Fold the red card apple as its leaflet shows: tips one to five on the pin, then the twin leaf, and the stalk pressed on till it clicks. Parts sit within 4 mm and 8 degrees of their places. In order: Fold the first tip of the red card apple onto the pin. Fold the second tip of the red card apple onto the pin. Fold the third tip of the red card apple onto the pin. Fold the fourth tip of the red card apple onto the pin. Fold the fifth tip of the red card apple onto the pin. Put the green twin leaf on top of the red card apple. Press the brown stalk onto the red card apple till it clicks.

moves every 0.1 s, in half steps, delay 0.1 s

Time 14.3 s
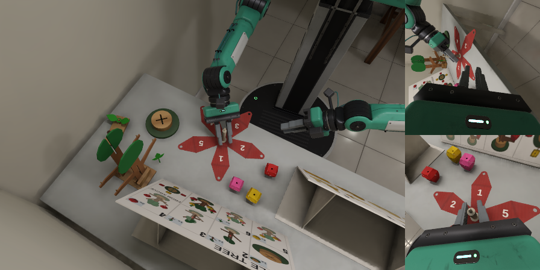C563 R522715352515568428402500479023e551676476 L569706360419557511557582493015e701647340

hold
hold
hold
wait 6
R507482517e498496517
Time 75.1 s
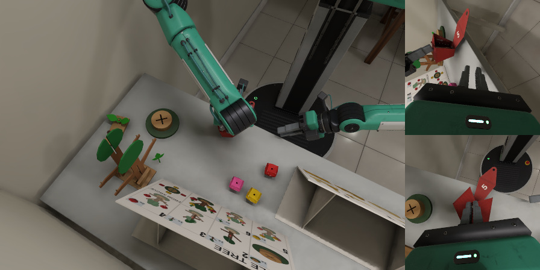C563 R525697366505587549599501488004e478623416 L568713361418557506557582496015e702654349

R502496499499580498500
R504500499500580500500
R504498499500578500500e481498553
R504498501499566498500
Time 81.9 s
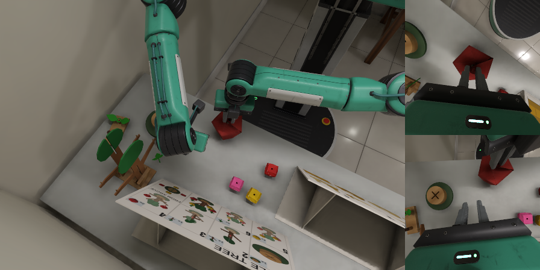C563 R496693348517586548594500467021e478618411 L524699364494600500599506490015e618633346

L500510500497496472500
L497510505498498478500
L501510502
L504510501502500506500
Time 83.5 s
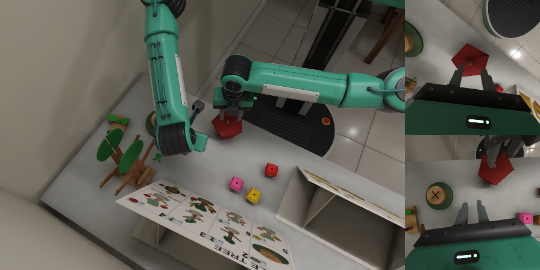C563 R496693348517586548594500467021e478618411 L526692364502600500600498492042e615630346

L593424493500500506500
L612430492502498506500
L620444492502498506500
L626456493502500506500e614504453
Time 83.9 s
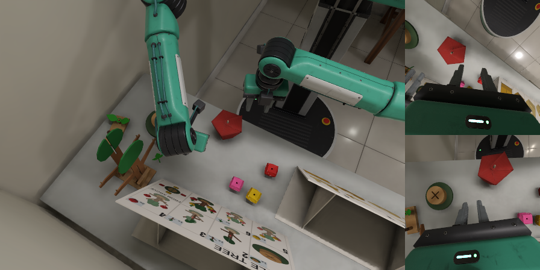C563 R496693348517586548594500467021e478618411 L546677362497600500600503493042e632629333

L626464493501500504500e617506464
L630472491501500504500e622502469
L624478491501500504500e620496476
L602484495e598494486
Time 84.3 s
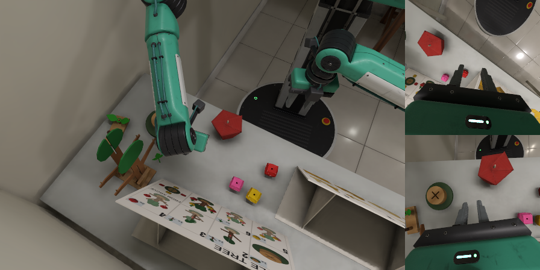C563 R496693348517586548594500467021e478618411 L573670360492600500599508492042e658629324

L572490497500500500500
L537496500
hold
L502500501
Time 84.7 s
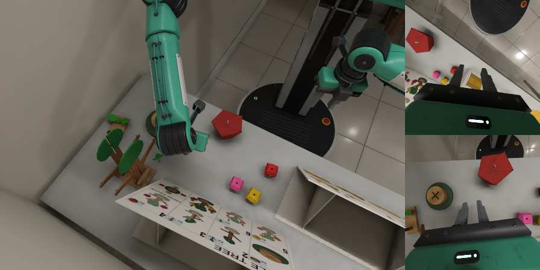C563 R496693348517586548594500467021e478618411 L586668359491600500599509492042e674628322

hold
B501501500
B505506495
B513516487
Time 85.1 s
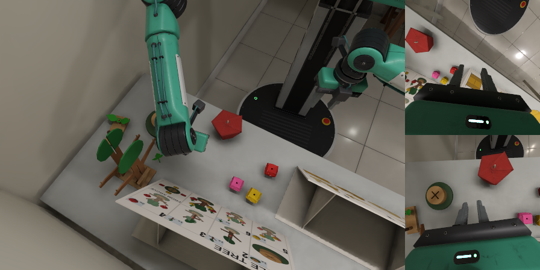C563 R496693348517586548594500467021e478618411 L586669359492600500599508492042e674628322

B522527479
B529536472
B535542466
B538545464
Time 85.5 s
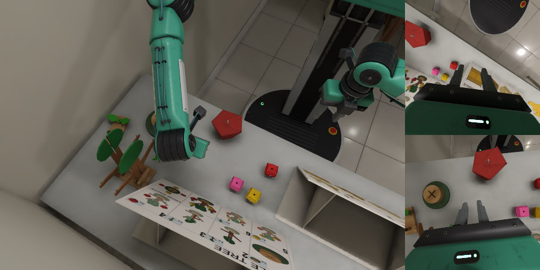C563 R498693342520586546592500460021e483618407 L587669347492600501599508485042e674628307

B538545463
B534542466
B530537470
B523528478
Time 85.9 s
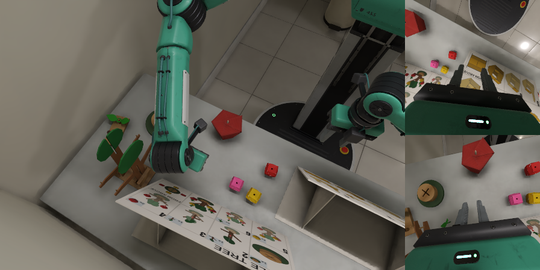C563 R498693334525586544587500451021e490618400 L588669329492600502596508475042e669628280

B514517487
L500496506500500500500
hold
hold
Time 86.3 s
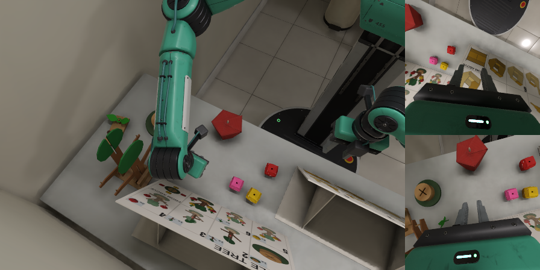C563 R498693331526586543585500448021e493618397 L588669323492600503596509472042e666628269

L501500502
hold
hold
hold
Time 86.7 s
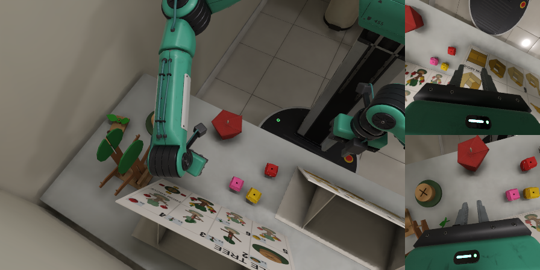C563 R498693332526586543585500448021e493618397 L588669324492600502596508472042e666628269

hold
R513474534500500500520
R523452568
R519442599
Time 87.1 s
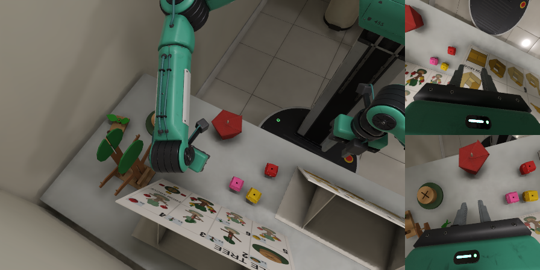C563 R500689336526586543585500448038e492617400 L588669324492600503596509472042e666628269

R511442615498504501500
R489454621489520507500
R464468618479540516500
R435490603473554524500e502432659
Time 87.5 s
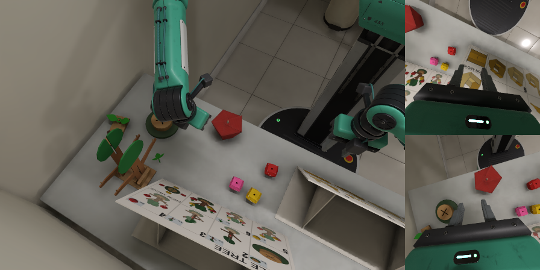C563 R499679360526590535580501440041e486610427 L588669324492600502596509472042e666628269

R407506585471562531500
R386520562476562533500
R375528544480560534500
R371536527485556535500
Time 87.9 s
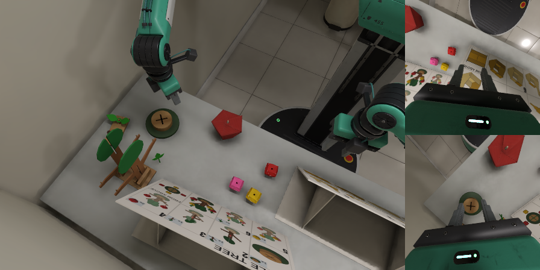C563 R477681377513599507545500411041e488597457 L588668324492600502596508472042e667628269

R366542518489554536500
R363546508493554537500
R365548497496554538500
R370552486501556541500e489550428
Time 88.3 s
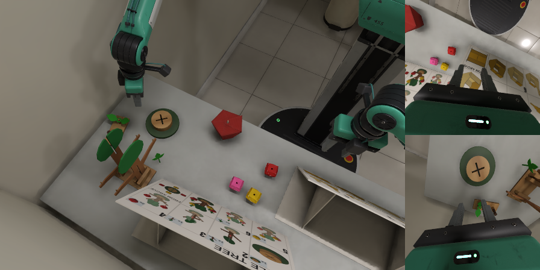C563 R447691380488599500505500400041e489598459 L588669324492600502596508472042e667628269

R384554476505554540500
R419544470503534526500
R455534473503514512500
R483514484
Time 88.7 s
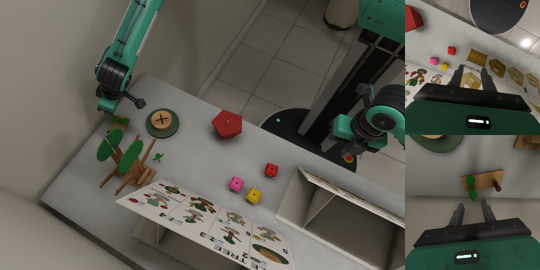C563 R425702375468594509474500404041e488608444 L588669324492600502596508472042e667628269

R498502492
hold
R504498499
hold
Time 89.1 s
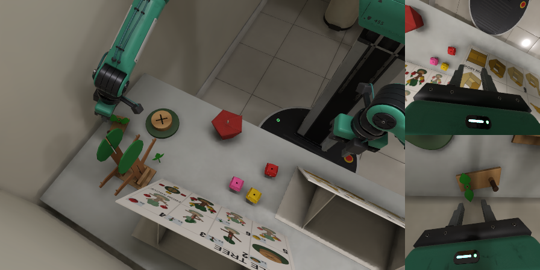C563 R424704374467594509473500404041e488611439 L588669324492600502596508472042e667628269

hold
R504496499
R505496496
hold
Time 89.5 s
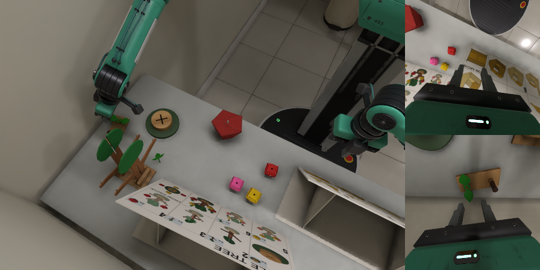C563 R424704373467594509473500404041e488611439 L588669324492600502596508472042e667628269

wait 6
R502496501
R503496503
hold
R502496501
hold
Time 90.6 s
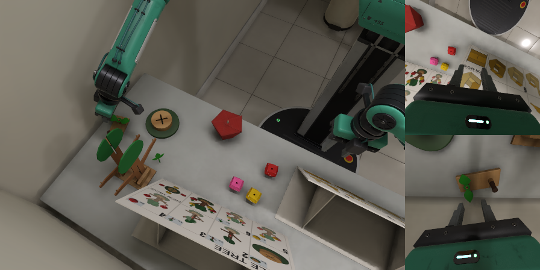C563 R424704373467594509474500404041e488611439 L588669324492600502596508472042e667628269

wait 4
R503516510498500501500
R503536518498502501500
R504540514
R503530503
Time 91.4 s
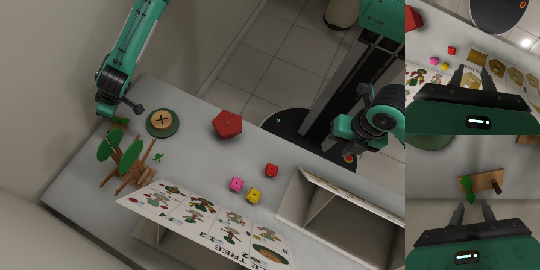C563 R424708375467594509473500404041e488612440 L588669324492600502596508472042e667628269

R502522499
R502512501500500500494
R504504501
hold
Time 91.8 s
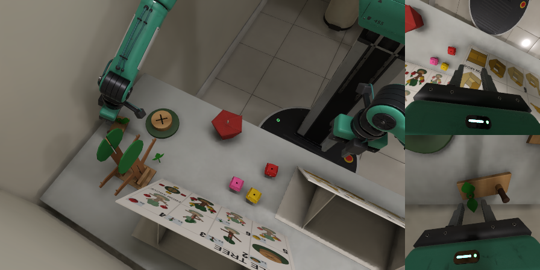C563 R424714376467594509473500404041e489615437 L588669324492600502596508472042e667628269

hold
R502496499501500502487
hold
hold
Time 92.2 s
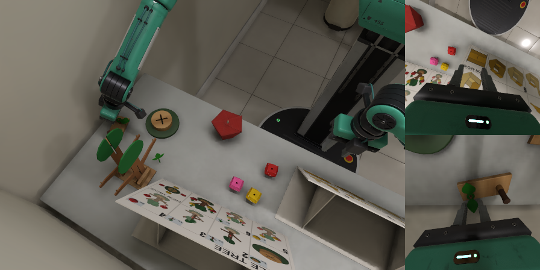C563 R424714376467594509473500404025e489616437 L588669324492600502596508472042e667628269

hold
R502484501
R502470501
R502456501
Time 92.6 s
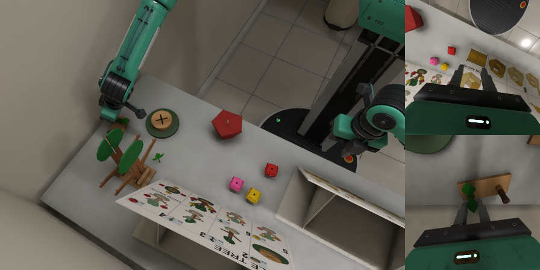C563 R424713376467594509473500404025e489615438 L588669324492600502596508472042e667628269

R509450502
R536454503e495470526
R569462502
R598468496
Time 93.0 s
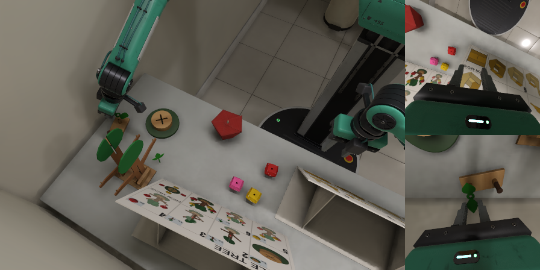C563 R427704376467594509473500404025e488610443 L588669324492600502596508472042e667628269

R620472490
R627476486499502498500
R627478486499506498500
R626480484500512500500e499502498
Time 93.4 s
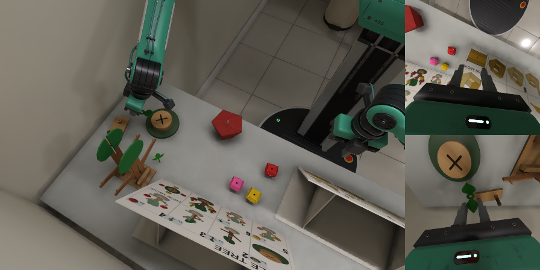C563 R450698374467594509472499404025e488605451 L588669324492600502596508472042e667628269

R627484486502516499500
R629486486502514499500
R629486486500510500500
R629488488
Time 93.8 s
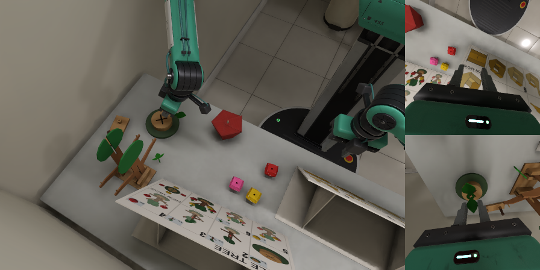C563 R477694371467594512463499407025e489607450 L588669324492600502596508472042e667628269

R628490490e501528466
R630496490
R620502490
R591512492
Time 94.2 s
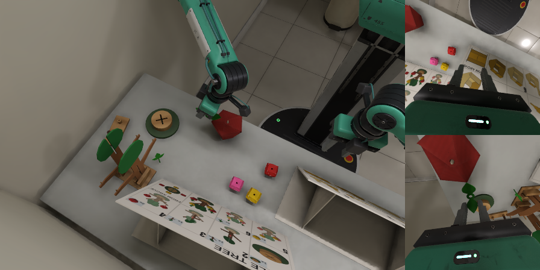C563 R505692368468594512462499408025e489614444 L588669324492600502596508472042e667628269

R554516494
R526512497
hold
hold
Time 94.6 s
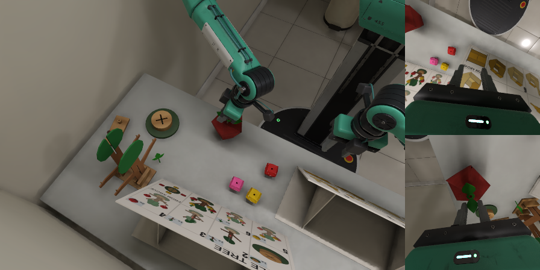C563 R518695367468594513461499408025e492621438 L588669324492600502596508472042e666628269

hold
hold
hold
hold
R502498499
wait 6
R501504504500498500500
R500510508
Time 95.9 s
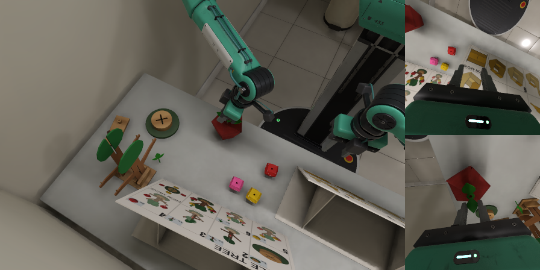C563 R518695367468594513461499408025e492621438 L588669324492600502596508472042e666628269

R500510508500498500500
R501508502
R502510499
R502512499
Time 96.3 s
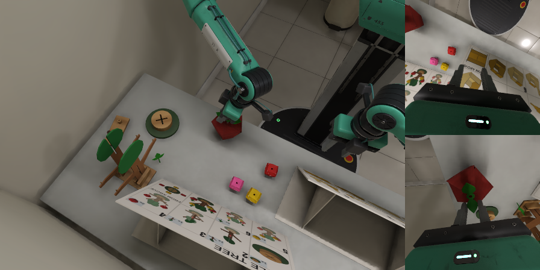C563 R518697368468594512463499407025e492621439 L588669324492600502596508472042e666628269

R502510501
R502510501
R502508501
R504504501
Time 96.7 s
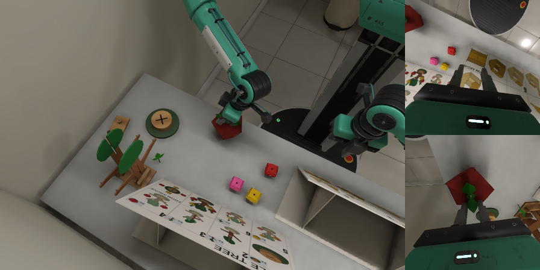C563 R518700368468594512463499407025e492623439 L588669324492600502596508472042e666628269

hold
R502498499
hold
hold
R502498501500500500512
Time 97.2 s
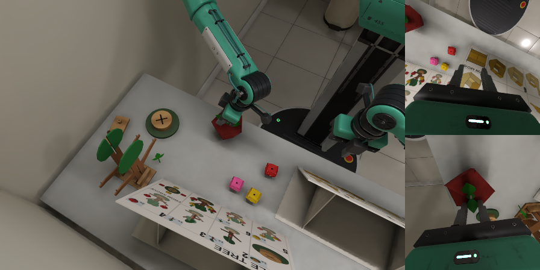C563 R518701368468594512463499407025e493623439 L588669324492600502596508472042e666628269

hold
hold
hold
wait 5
R502474499
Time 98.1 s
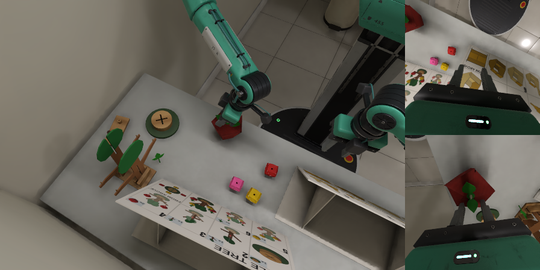C563 R518701368468594512463500407037e493623439 L588669324492600502596508472042e666628269

R499452502500500500503
R478444518
R451448534500500500495e483440546
R417458539e486428556
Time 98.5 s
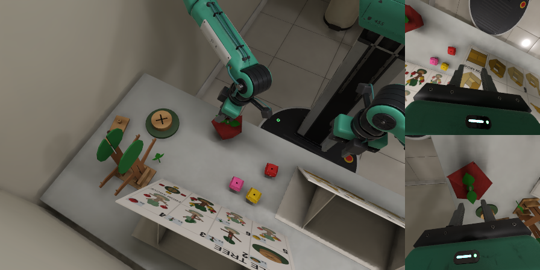C563 R516693369468594512463500407040e491618442 L588669324492600502596509472042e666628269

R390468536
R373476528
R371482521500496500500
R372488510499476496500
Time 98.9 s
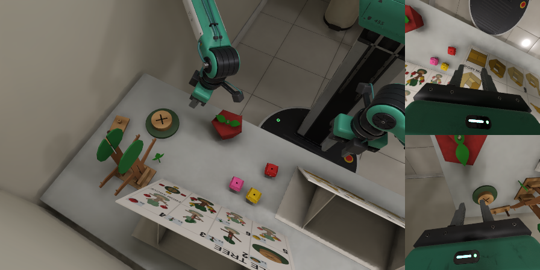C563 R493686377469594512463500407036e489604455 L588669324492600502596508472042e667628269

R372492502497452490500
R372498495498436484500
R376502486499428482500
R386510477502424483500
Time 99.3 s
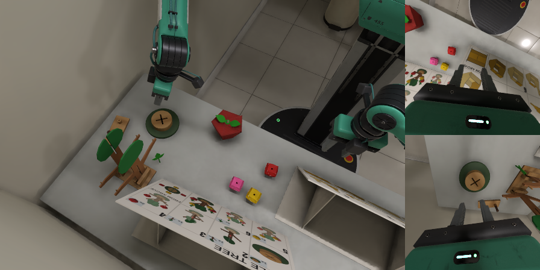C563 R465685377474596502493501400036e490596461 L588669324492600502596509472042e667628269

R398516470504424484500
R407520463506422484500e481530424
R418528458508418483500e481540401
R433536452511420487500
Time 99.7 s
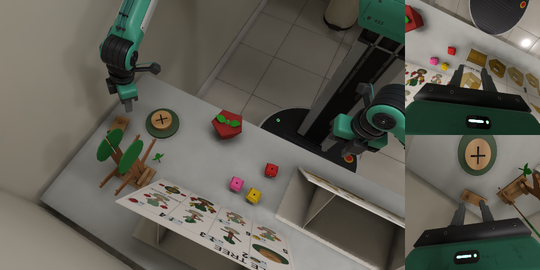C563 R440689371489599494548500412036e487600452 L588669324492600502596508472042e667628269

R446548446513422488500
R464550450512444492500
R481546462506474498500
R494530477
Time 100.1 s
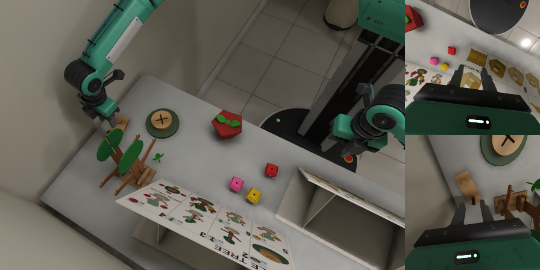C563 R427699361501600499586499448036e486610426 L588669324492600502596508472042e667628269

R502512493
R506500498
hold
hold
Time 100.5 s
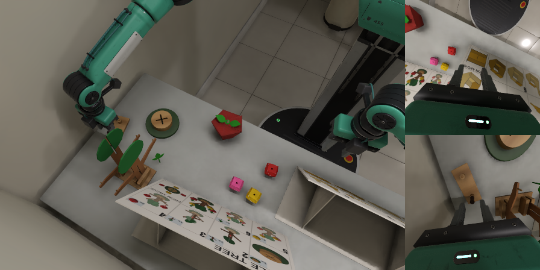C563 R426703358500600500587500451036e487613420 L588668324492600502596508472042e667628269

hold
hold
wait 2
R502496499
hold
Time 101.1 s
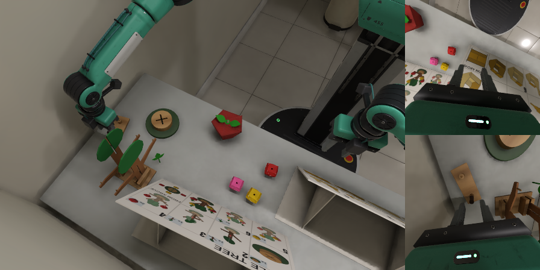C563 R426703358500600500587500451036e487613420 L588669324492600502596508472042e667628269

hold
hold
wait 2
R505496503
hold
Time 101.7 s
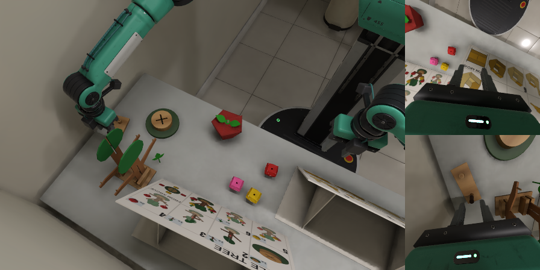C563 R426703358500600500587500451036e487613420 L588669324492600502596508472042e667628269

hold
hold
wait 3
R501514504
R501532504
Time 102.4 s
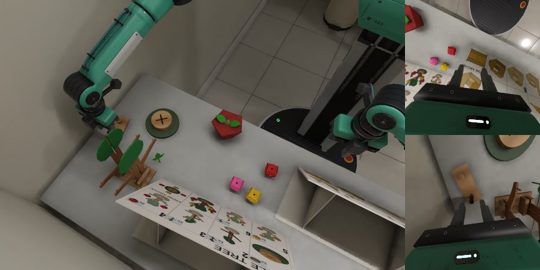C563 R426703358500600500587500451036e487613420 L588669324492600502596508472042e667628269

R503540503
R502534501
R502524501
R504514501501500502490
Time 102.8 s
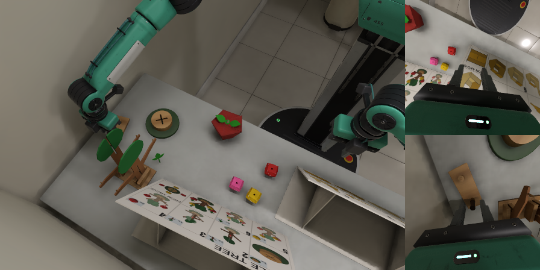C563 R426711359500600500587500451036e489618416 L588669324492600502596508472042e667628269

hold
hold
hold
R502496499500500500474
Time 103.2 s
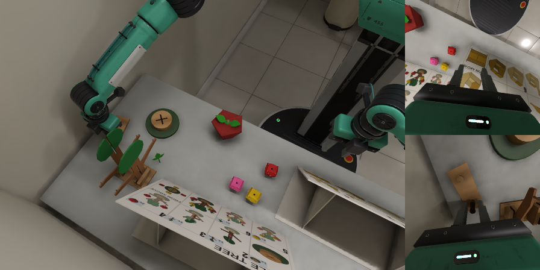C563 R426713359500600500587500451026e490619415 L588669324492600502596508472042e667628269

hold
hold
R504496501
hold
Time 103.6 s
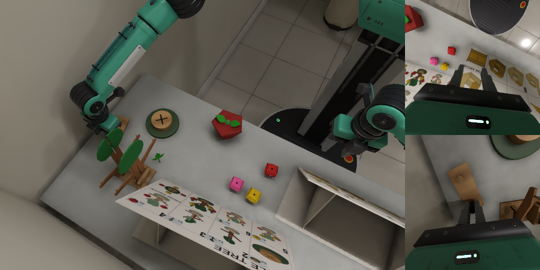C563 R426713359500600500587500451012e490619415 L588669324492600502596508472042e667628269

hold
R504484501
R504470501
R503454503
R506446507
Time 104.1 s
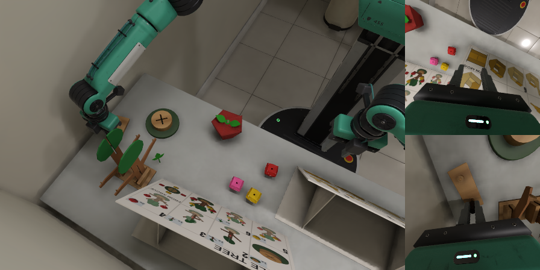C563 R426711359500600500587500451012e489617417 L588669324492600502596508472042e667628269

R527452530e485464560
R555464556
R589470561
R619470548499502498500
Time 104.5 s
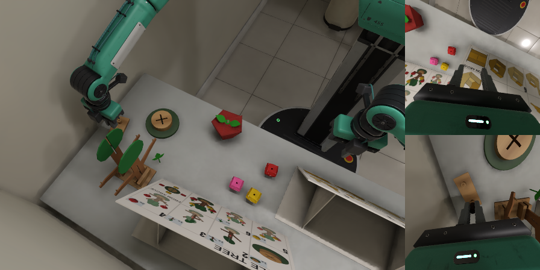C563 R431701364499600500587501451012e486610432 L588669324492600502596508472042e667628269

R635474525501516498500
R641480509501534498500
R642484497499554498500
R643486492499570498500
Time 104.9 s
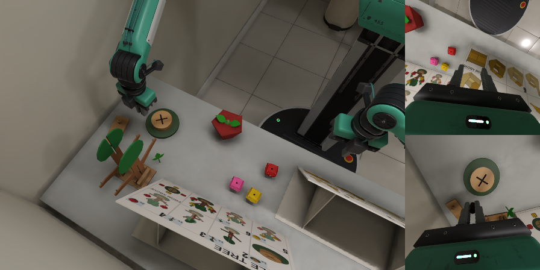C563 R458696371499600500580501441012e488602451 L588669324492600502596508472042e667628269

R642488490499574498500
R642490488499574498500e501508498
R645492485500578500500e500518485
R641492484500580500500e501528479
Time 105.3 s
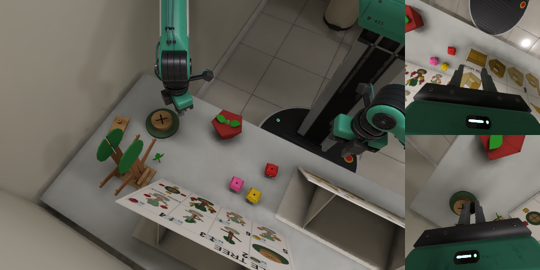C563 R488693369499600500539500408012e489602455 L588669324492600502596508472042e667628269

R633498487499586498500
R620502490499586498500
R589506492500564500500
R555510495500536500500
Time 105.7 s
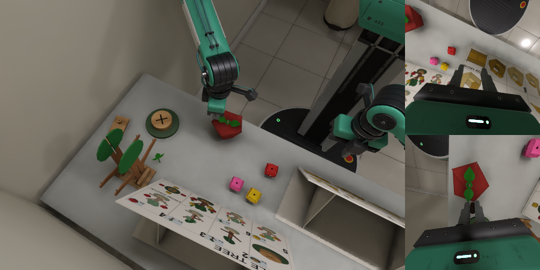C563 R517693366500600500477500403012e489610450 L588669324492600502596508472042e667628269

R527508499500516500500
hold
R504498501
hold
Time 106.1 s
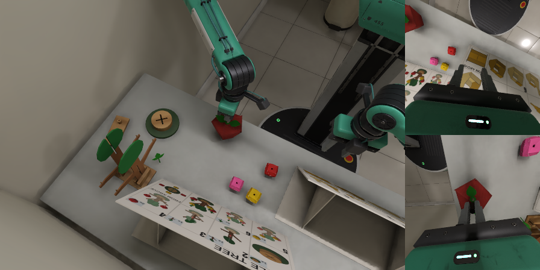C563 R524695366500600501461500408012e490614448 L588669324492600502596508472042e666628269

hold
hold
R502498499
hold
R502498499
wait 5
R502508499
